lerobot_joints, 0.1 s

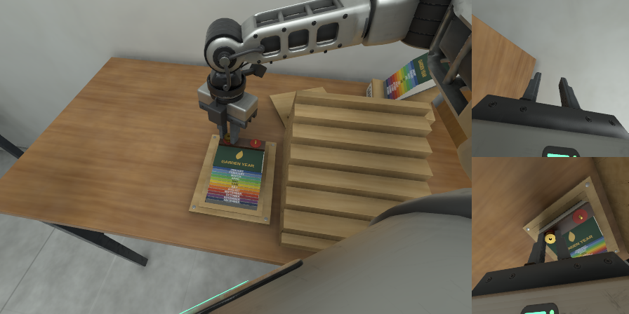R joints 90 39 -102 106 -94 78 124, 418 -141 64, 0 0 -100, -83 -56 0, 20. L joints 110 66 -134 116 164 39 -154, 568 278 194, 96 -15 -23, 23 -4 97, 36. Torso joints 485. Base. Head -23 55. Camera 107 -28 447, 53 -22 -82, -39 -92 0
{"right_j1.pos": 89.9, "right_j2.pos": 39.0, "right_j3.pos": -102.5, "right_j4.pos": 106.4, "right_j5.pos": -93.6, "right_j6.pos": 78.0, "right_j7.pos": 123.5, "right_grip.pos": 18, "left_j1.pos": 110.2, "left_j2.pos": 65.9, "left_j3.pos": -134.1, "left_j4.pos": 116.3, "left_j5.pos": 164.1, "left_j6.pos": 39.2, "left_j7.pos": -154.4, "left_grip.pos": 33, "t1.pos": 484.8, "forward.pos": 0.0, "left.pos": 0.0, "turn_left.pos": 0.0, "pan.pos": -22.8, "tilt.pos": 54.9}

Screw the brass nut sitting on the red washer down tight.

{"right_j1.pos": 89.9, "right_j2.pos": 39.0, "right_j3.pos": -102.5, "right_j4.pos": 106.6, "right_j5.pos": -93.7, "right_j6.pos": 78.0, "right_j7.pos": 124.6, "right_grip.pos": 8, "left_j1.pos": 110.2, "left_j2.pos": 65.9, "left_j3.pos": -134.1, "left_j4.pos": 116.4, "left_j5.pos": 164.1, "left_j6.pos": 39.2, "left_j7.pos": -154.4, "left_grip.pos": 33, "t1.pos": 484.9, "forward.pos": -0.1, "left.pos": 0.0, "turn_left.pos": 0.0, "pan.pos": -22.8, "tilt.pos": 54.9}
